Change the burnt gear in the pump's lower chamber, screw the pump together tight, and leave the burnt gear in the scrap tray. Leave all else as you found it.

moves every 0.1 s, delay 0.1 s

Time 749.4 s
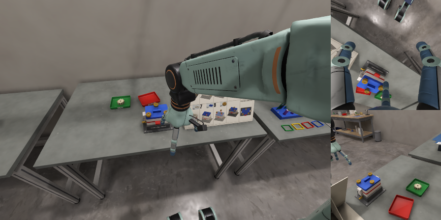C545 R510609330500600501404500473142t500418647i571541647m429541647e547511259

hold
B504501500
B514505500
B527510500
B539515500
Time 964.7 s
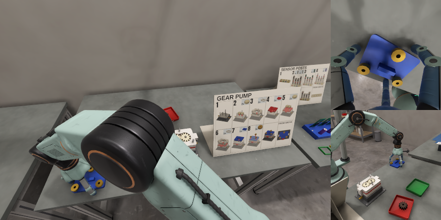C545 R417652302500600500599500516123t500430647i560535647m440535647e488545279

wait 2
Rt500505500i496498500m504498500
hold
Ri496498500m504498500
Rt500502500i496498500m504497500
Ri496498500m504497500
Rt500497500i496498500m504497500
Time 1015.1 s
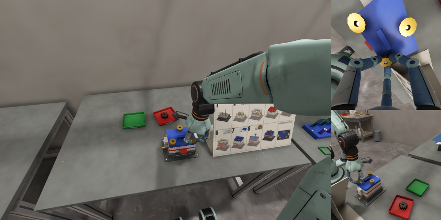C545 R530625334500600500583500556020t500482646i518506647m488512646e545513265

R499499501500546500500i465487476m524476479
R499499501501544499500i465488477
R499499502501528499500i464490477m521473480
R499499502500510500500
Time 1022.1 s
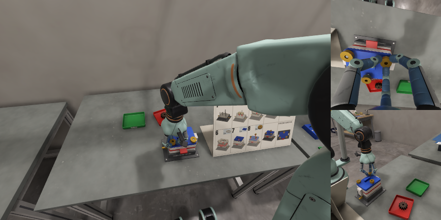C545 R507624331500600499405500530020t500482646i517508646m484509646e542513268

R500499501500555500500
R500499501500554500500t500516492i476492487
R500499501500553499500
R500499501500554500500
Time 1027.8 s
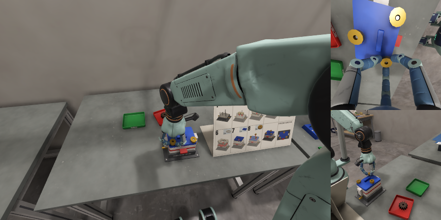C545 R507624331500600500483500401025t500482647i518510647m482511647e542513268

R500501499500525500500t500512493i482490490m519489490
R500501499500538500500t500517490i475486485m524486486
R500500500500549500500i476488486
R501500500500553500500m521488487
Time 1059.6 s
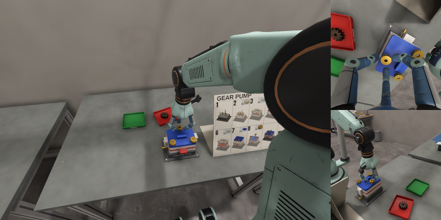C545 R515622349500600500511500401035t500474646i522513646m478513647e540517278

R500503500
R500500500
hold
Rt500504500i496498500m504497500
hold
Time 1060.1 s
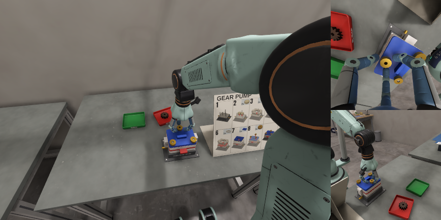C545 R515624349500600500512500401035t500474646i522513646m478513647e540517279

R500500500500501500500t500504500m504497500
R500500500500502500500t500504500i496498500m504497500
R500500500500502500500t500504500i496498500m504497500
R500500500500504500500t500504500i496498500m500500499
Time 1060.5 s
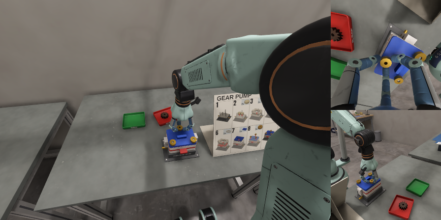C545 R515624349500600500510500400026t500479646i518511646m482510647e540517279

R500500500500508500500t500503499i496498498m505497497
R500500500500516500500t500509495i488493493m514491492
R500500500500525500500t500512494i484491491m518489491
R500500501500538499500
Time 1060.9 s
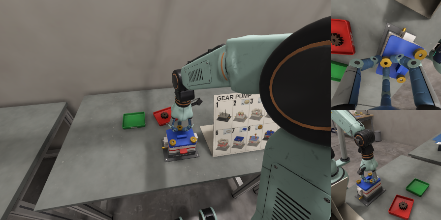C545 R515624349500600500496500400022t500481646i517509646m484510646e540517278

R500500501500549499500i484493492m516489491
R500500500500552500500t500512494i482492490m517488489
R500500500500554500500t500514493i479491489m519486488
R500500501500555499500t500516492i478490487m521485486
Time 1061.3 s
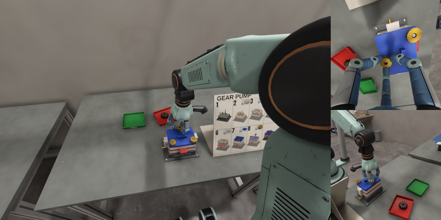C545 R515624349500600500434500425021t500482646i517509646m485510646e540517279

R500499501500554499500
R500499501500555500500
R500500501500554500500i477490487
R500500501500554500500
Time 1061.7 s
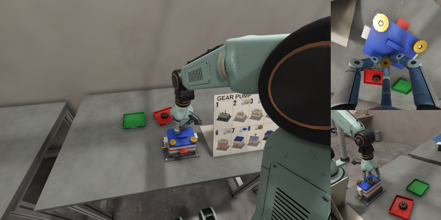C545 R515624349500600499400500498021t500482646i517509646m485510646e540518279

R500499501500555499500
R500499500500554499500
R500500500500554500500
R501500501500554500500
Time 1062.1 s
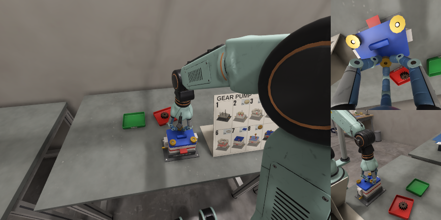C545 R515624349500600500431500573021t500482646i516509646m485510646e540518279

R501499501500554499500
R500500500500553499500
R500500500501554500500
R501499500501555500500
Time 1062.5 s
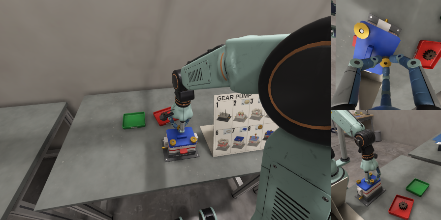C545 R515624349500600500506500600021t500482646i516509646m485509646e540518279

R501500500500554500500i478491487m520485487
R500500500500553500500
R500499500500553500500
R500500500500555500500
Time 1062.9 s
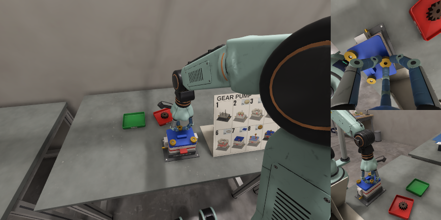C545 R515624349500600500578500563021t500482646i516509646m484509646e540517278

R500500500500555499500
R500500500500554499500
R500500500500555500500
R500500500500555500500
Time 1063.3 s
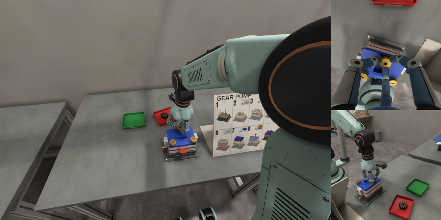C545 R515624349500600500599500485021t500482646i516509645m484509646e540518279

R500500500500550499500
R499500500500531499500
R499500500500510500500
hold
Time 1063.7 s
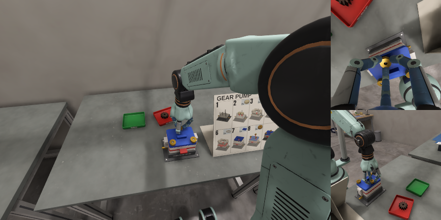C545 R515624349500600500568500426021t500482646i516509645m484509646e540518279

hold
R500499500500499500500t500508496i489495494m511492494
R500499500500496500500t500499500i499500500m501500500
R499500500501492500500t500498500i502501500m498501500
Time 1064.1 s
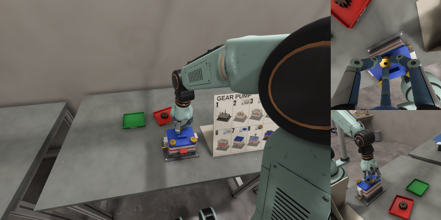C545 R515624349500600500567500426021t500481646i516509646m483509646e540518279

R499500500501486500500t500496500i503502500m497502500
R500500500500469500500t500496500i503501500m497502500
R500500500500453500500
R500500500500447500500i502501500m498502500
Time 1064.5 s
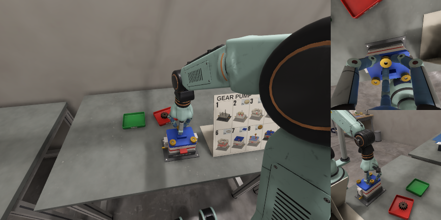C545 R515624349500600500589500455029t500477646i519511646m480511647e540517279

R500500500500446500500t500499500i502501500
R500500500500446500500m499501500
R500500500499447501500t500499501
R500500500499446501500i501500501m499500500
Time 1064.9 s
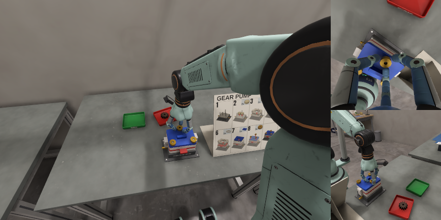C545 R515624349500600501594500535033t500476646i521512646m479513647e540517278

R500500500500445500500
R500500500500446500500
R500500500500446501500
R501500500500445501500
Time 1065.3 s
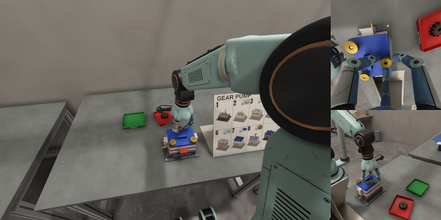C545 R515624349500600500538500593034t500475647i522512647m478512647e540517279

R500500500500445500500
R500500500500447500500
R500500500500447500500
R500500500500446500500
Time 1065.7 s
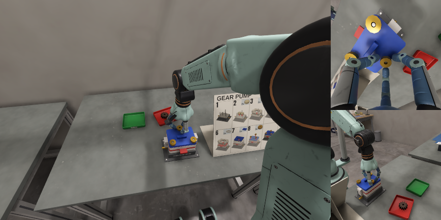C545 R515624349500600500457500590034t500475647i522512647m478512647e540517278

R500500500500445500500
R500500500500446500500
R500500500500445500500
R500500500499447500500
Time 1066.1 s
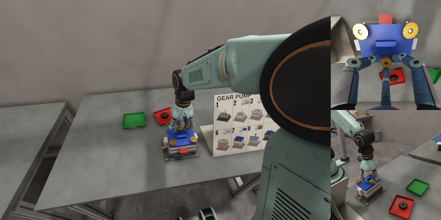C545 R515624349500600500404500529034t500475647i522512647m478512647e540517279

R500500500499445500500
R500500500500446501500
R500500500500446501500
R500500500500446500500
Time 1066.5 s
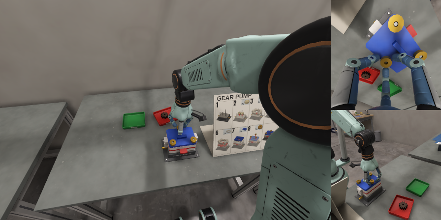C545 R515624349500600499414499449034t500475647i522512647m478512647e540518279

R500500500500446500500
R500500500500446500500
R500500500500450501500
R500500500500468501500
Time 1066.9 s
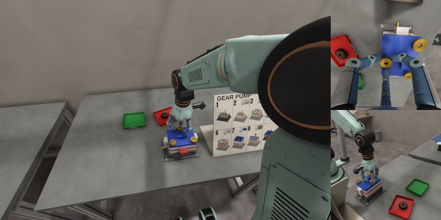C545 R515624349501600500479500402034t500475647i522512647m478512647e540518279

R500500500500489500500
hold
hold
Rt500506500i495497500m505498500
R500500500500501500500
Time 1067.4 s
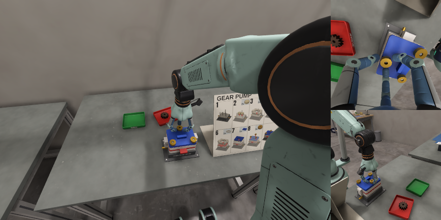C545 R515624349500600499498499400034t500475647i522512647m478512647e540518279

R500500500500502500500t500506500i495497500m505497500
R500500500500503500500t500506500i495497500m505497500
R500500500500505500500t500501499i499500499m505497499
R500500500500507500500t500505497i493496496m506496497
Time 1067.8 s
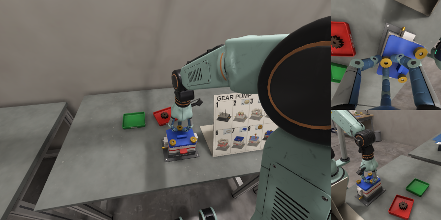C545 R515624349500600499495500400024t500481648i518510648m482510647e540518279

R500501500500515500500t500512494i484491491m514491492
R500500500500525500500t500515493i481490490m516490490
R500500500500539499500t500514494i482491491
R500500500500551499500t500513494i482492491
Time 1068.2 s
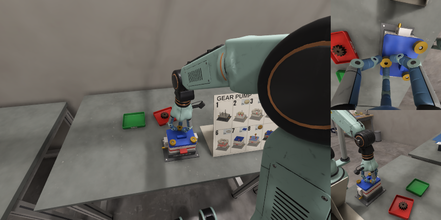C545 R515624349500600499471499404021t500482646i517508646m484510647e540518279

R500499500501557500500t500514493i481492490m516489490
R500499500501557500500t500516493i479491489m518488489
R500500500500557500500t500517491i477490487m520486487
R499500501500556500500t500518491i476489486m521486486
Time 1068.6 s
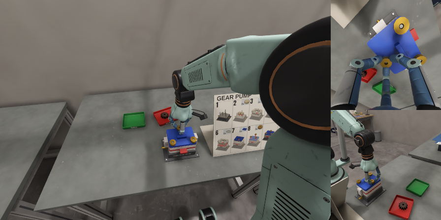C545 R515624349500600500410500456021t500482646i517508646m484510646e540517279

R499499501500557500500
R499499501500557500500
R500500501500556500500
R500500501500557500500
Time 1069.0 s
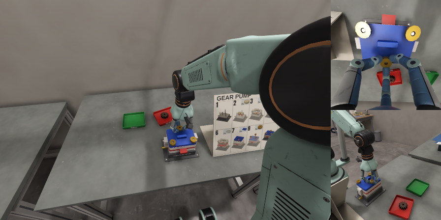C545 R515624349500600500408500540020t500483646i517508646m484510646e540517279

R500499501500558500500
R500499501500557500500i475491486
R500500501500557500500
R500500501500558499500
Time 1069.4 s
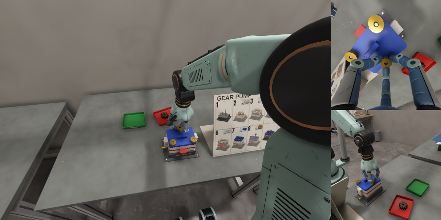C545 R515624349499600500471500596020t500483646i517508646m484510646e540517279

R500499501500556499500
R501499501500556500500
R501500501500557500500
R501500501500558499500
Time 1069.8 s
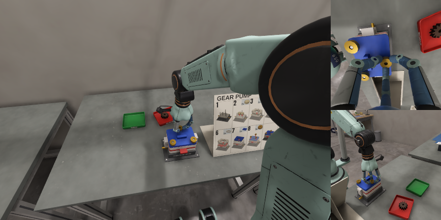C545 R515624349500600500555500584020t500483646i516509646m484509646e540518279

R501499501500557499500
R501499500501558500500
R501500500501558500500
R501500500500558499500
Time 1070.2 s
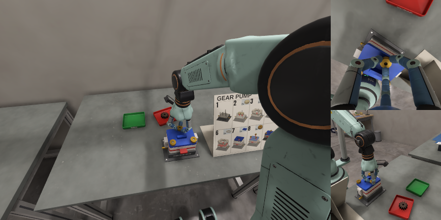C545 R515624349500600500599500512020t500483646i515509646m483509646e540517279

R501499500500556499500i478490487
R500499499500552500500
R500500499500534500500
hold
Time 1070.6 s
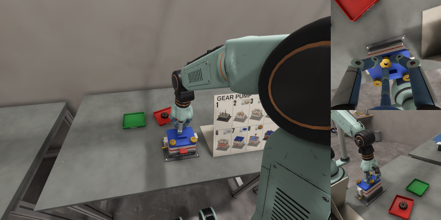C545 R515624349500600500574500433020t500483646i516509646m483509646e540518279

hold
R500499500500500500500t500516492i480491489m521488487
Rt500513494i483493492m517490491
R500500499500498500500t500504498i494497497m506496497
R500500499500496500500t500499500i501500500m499500500
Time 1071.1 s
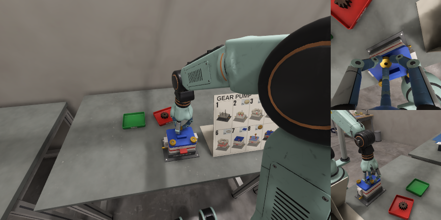C545 R515624350500600500566500425021t500483646i516509646m483509646e540518279

R500500500500492500500t500497500i503501500m497502500
R500500500500486500500t500496500i504502500m496503500
R500500500500470500500t500494500i505503500m495504500
R500500500500454500500t500495500m498502500
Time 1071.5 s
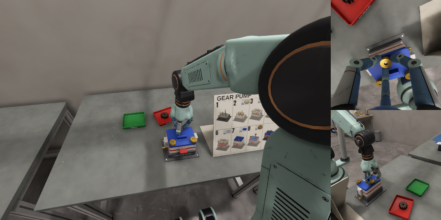C545 R515624349500600500576500435027t500479647i518510647m480511647e540518279

R500500500500447500500
R500500500500446500500t500499500
R500500500500445501500
R500500500500445501500
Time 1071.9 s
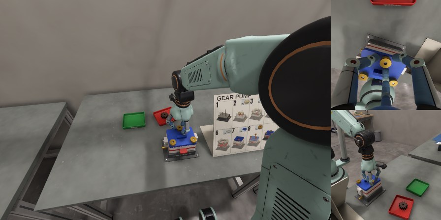C545 R515624349500600501600500504035t500474647i522513647m478513647e540517279

R500500500500446500500
R500500500500446500500
R500500500499445500500
R500500500499445500500
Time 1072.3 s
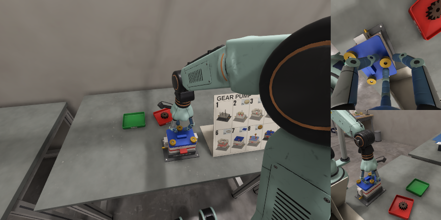C545 R515624349500600501564500576035t500474647i522513647m478513647e540517279

R500500500500446501500
R500500500500447501500
R500500500500445500500
R500500500500446500500
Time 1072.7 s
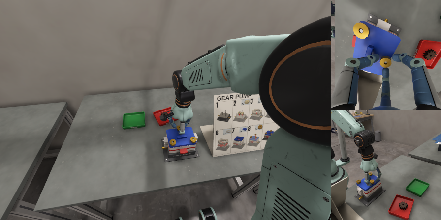C545 R515624349499600500486500599035t500474647i522513647m478513647e540518279

R500500500500447500500
R500500500500446500500
R500500500500446500500
R500500500500445500500
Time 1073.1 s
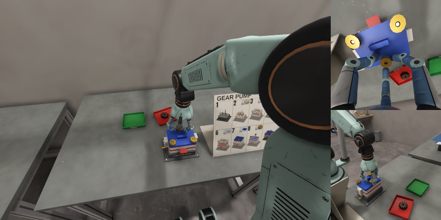C545 R515624349500600500418500557035t500474647i522513647m478513647e540518279

R500500500500445500500
R500500500500446500500
R500500500499446500500
R500500500499447500500
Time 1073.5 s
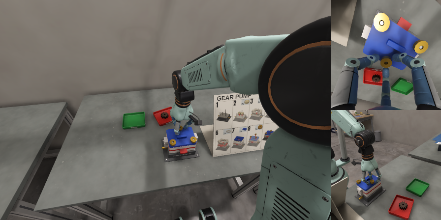C545 R515624349500600500403500476035t500474647i522513647m478513647e540518279

R500500500500445501500
R500500500500446501500
R500500500500447500500
R500500500500451500500
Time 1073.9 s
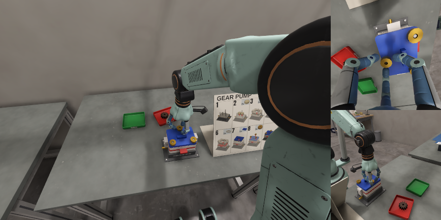C545 R515624349500600500452500412035t500474647i522513647m478513647e540518279

R500500500500469500500
hold
hold
R500500500500500500500
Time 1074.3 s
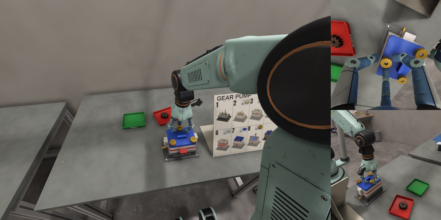C545 R515624349501600500498500400035t500474647i522513647m478513647e540518279

hold
Rt500505500i495497500m504498500
R500499500
R500499500500501500500t500505500m504497500
R500499500500502500500t500505500i495497500m504497500
R500500500500503500500t500505500i495497500m504497500
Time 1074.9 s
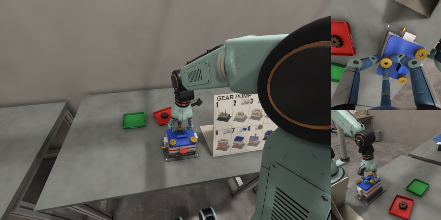C545 R515624349501600500497500400026t500479647i518511647m481511647e540518279

R500500500500504500500t500503500i499500500m501500500
R500500500500507500500t500506497i490495495m509495495
R500501500500515500500t500513493i482490489m518490490
R500501500500526500500t500518490i475487484m523486485
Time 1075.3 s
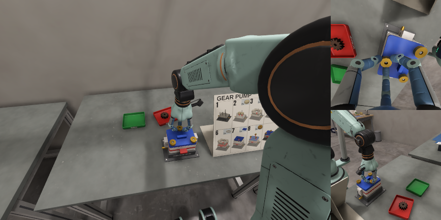C545 R515624349501600500490500400023t500481647i517510647m483511647e540518279

R500500500500540500500i476488485
R499499500500551500500
R499499500500555500500i476489486
R499499500500557499500i476490486
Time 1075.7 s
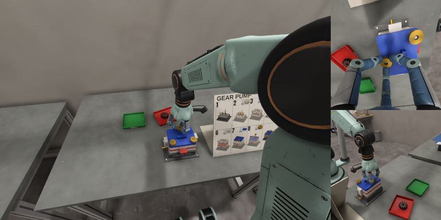C545 R515624349500600499438500422020t500483646i517508646m484510646e540518279

R499499500500557499500
R499500500500558500500
R499499501501556500500m521485487
R499499501500556499500
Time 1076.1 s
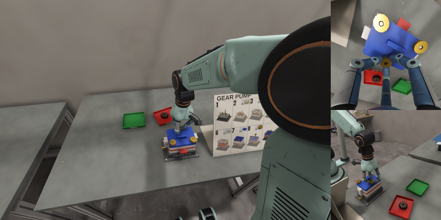C545 R515624349500600499400500498020t500483646i517508646m484510646e540518279

R499499501500557500500
R500499501500558500500i476491486
R500499501500556500500
R500500501500557500500
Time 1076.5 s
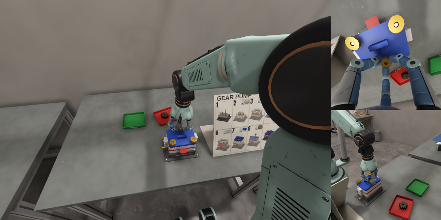C545 R515624349500600500434500575020t500483646i516508646m484509646e540518279

R500499501501557499500
R500499501500557499500
R501500501500556500500
R501500501501556500500
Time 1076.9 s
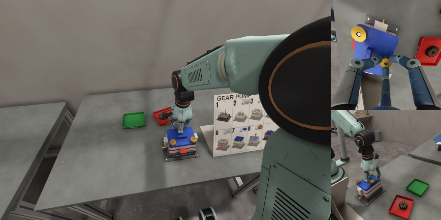C545 R515624349500600500516500599020t500483646i516508646m483509646e540518279

R501499501501557500500
R501499501500558500500
R501500500500557499500
R501500500500557499500
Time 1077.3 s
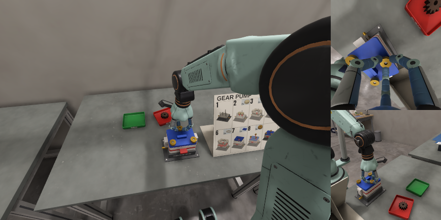C545 R515625349500600500585500552020t500482646i516508646m483509646e540518279

R501499500500557500500i476492487m522486486
R501499500500557500500
R501500500500557499500
R500500499500553499500
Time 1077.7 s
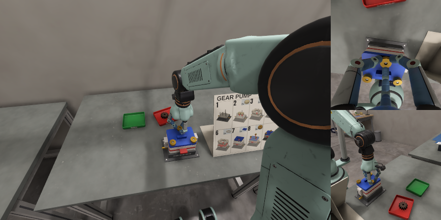C545 R515625349500600500595500468020t500483646i515509646m483509646e540518279

R500499499500534500500
R500499499500511500500
hold
hold
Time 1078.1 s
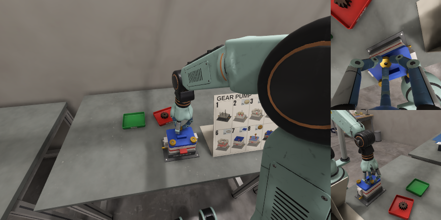C545 R515625349500600500566500425020t500483646i515509646m483509646e540518279

R500500499500498500500t500513494i483492491m518490490
R500500499500496500500t500504498i494497497m506497497
R500499499500492500500t500499500i501501500m499501500
R499499499500485500500t500497500i503502500m498502500
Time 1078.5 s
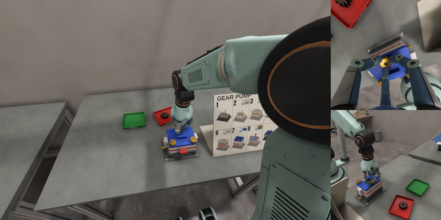C545 R515625349500600500568500427021t500482646i515509646m482509646e540518279

R499500499500469500500t500496500i504502500m496503500
R500500500500453500500t500494500i505503500m496503500
R500500500500446500500m498502500
R500500500500446501500i503501500
